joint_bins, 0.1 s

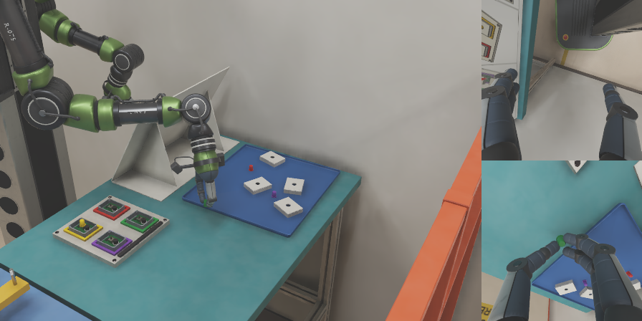R joints -21 5 86 -34 -81 -100, 503 -113 944, -1 9 -100, -55 83 8, 4, tips 0 -11 144, 12 11 146, -12 8 145. L joints -4 -49 124 0 -108 -1, 100 220 945, 12 -1 -99, -99 9 -12, 126, tips 0 75 145, 12 -74 147, -12 -74 147. Torso joints 832. Base. Camera 872 -1138 1695, -23 83 -50, 96 27 1

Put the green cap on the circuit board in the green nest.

127 119 137 127 117 142 0 128 128 128 128 128 128 128 128 128 128 128 128 128 128 128 255 128 128 128 128 128 128 128 128 128 128 128 128 128
